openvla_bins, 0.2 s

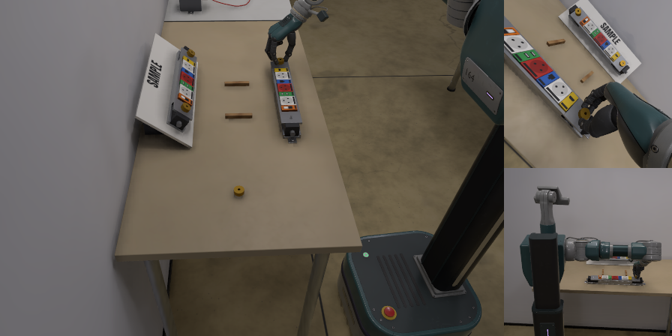R 93 -359 1339, -2 71 70, -95 22 -25, 18, tips 17 30 124, 24 64 126, 5 61 125, -10 43 56, -22 42 51. Base. Camera 744, 2 -71 -70

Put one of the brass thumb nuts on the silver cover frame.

129 128 128 129 123 122 54 127 127 128 128 130 128 128 129 128 128 128 128 128 128 128 128 128 128
